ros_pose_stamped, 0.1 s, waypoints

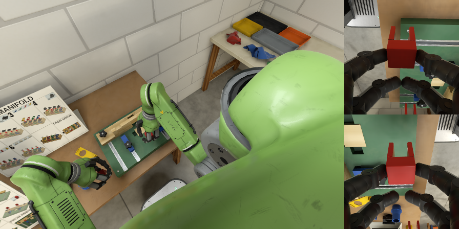R 363 -111 175, 0 29 -96, -100 0 0, 27, tips 18 -22 147, 18 21 147, -18 11 144, -18 -11 144. L 333 106 179, 0 -29 -96, 100 0 0, 27, tips 18 21 146, 18 -22 147, -18 -8 142, -18 8 142. Base. Camera 84 -44 814, 40 -31 -86, -61 -79 0
right_pose: {position: {x: 0.3631, y: -0.1106, z: 0.1747}, orientation: {x: -0.699, y: 0.700, z: 0.104, w: 0.105}}
right_gripper: {position: 0.0272}
right_thumb: {thumb_x: 0.0183, thumb_y: -0.0219, thumb_z: 0.1466}
right_index: {index_x: 0.0184, index_y: 0.0214, index_z: 0.1469}
right_middle: {middle_x: -0.0184, middle_y: 0.0112, middle_z: 0.1439}
right_ring: {ring_x: -0.0184, ring_y: -0.0114, ring_z: 0.1436}
left_pose: {position: {x: 0.3333, y: 0.1060, z: 0.1790}, orientation: {x: 0.700, y: 0.699, z: -0.105, w: 0.104}}
left_gripper: {position: 0.0269}
left_thumb: {thumb_x: 0.0184, thumb_y: 0.0209, thumb_z: 0.1462}
left_index: {index_x: 0.0184, index_y: -0.0220, index_z: 0.1467}
left_middle: {middle_x: -0.0184, middle_y: -0.0077, middle_z: 0.1423}
left_ring: {ring_x: -0.0184, ring_y: 0.0076, ring_z: 0.1420}
base: {forward: 0.0000, left: 0.0000, turn_left: 0.000}

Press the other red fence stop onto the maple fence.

right_pose: {position: {x: 0.3630, y: -0.1092, z: 0.1750}, orientation: {x: -0.701, y: 0.698, z: 0.105, w: 0.103}}
right_gripper: {position: 0.0118}
right_thumb: {thumb_x: 0.0183, thumb_y: -0.0089, thumb_z: 0.1426}
right_index: {index_x: 0.0164, index_y: 0.0033, index_z: 0.1408}
right_middle: {middle_x: -0.0184, middle_y: 0.0047, middle_z: 0.1415}
right_ring: {ring_x: -0.0184, ring_y: -0.0034, ring_z: 0.1406}
left_pose: {position: {x: 0.3332, y: 0.1074, z: 0.1790}, orientation: {x: 0.694, y: 0.704, z: -0.105, w: 0.107}}
left_gripper: {position: 0.0116}
left_thumb: {thumb_x: 0.0184, thumb_y: 0.0104, thumb_z: 0.1425}
left_index: {index_x: 0.0184, index_y: -0.0058, index_z: 0.1415}
left_middle: {middle_x: -0.0184, middle_y: -0.0060, middle_z: 0.1412}
left_ring: {ring_x: -0.0184, ring_y: 0.0057, ring_z: 0.1411}
base: {forward: 0.0007, left: -0.0544, turn_left: 0.000}
